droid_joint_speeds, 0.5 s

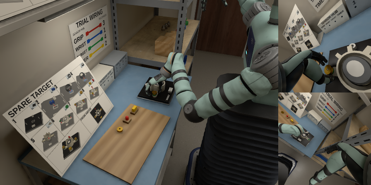R joints 119 83 -54 132 -104 134 -135, 267 -184 434, -34 7 -94, 92 -19 -34, 81, tips 13 -10 103, 18 89 104, 3 90 105. L joints 45 11 -46 96 58 -149 147, 479 48 48, 0 0 -100, -80 -60 0, 41, tips 12 -13 104, 20 -66 105, 5 -66 105. Torso joints 255. Base. Camera 274 894 712, 26 -75 -61, -95 -32 0

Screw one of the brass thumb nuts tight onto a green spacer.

[0.00, 0.00, 0.00, 0.00, 0.00, 0.00, 0.00, 0.00, 0.000, 0.000, 0.000, 0.000, 0.000, 0.000, 0.000, 0.000, 0.000, 0.00, 0.00, 0.00, 0.00, 0.00, 0.00, 0.00, 0.82, 0.000, -0.028, 0.000, 0.000, 0.027, 0.000, 0.000, 0.028, 0.000, 0.000, 0.000, 0.000, 0.000]
